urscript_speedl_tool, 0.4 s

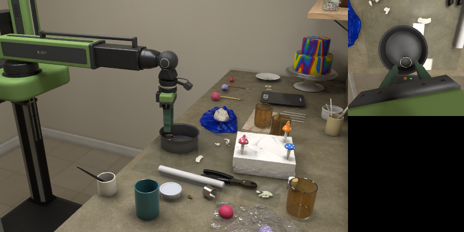R -21 556 1184, 0 100 0, -17 0 -99, 53. Camera 638, 0 40 92, 100 0 0

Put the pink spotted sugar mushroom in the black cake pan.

speedl(in_tool([0.000, 0.000, 0.000, 0.00, 0.00, 0.00]), a=5)
rq_move(131)
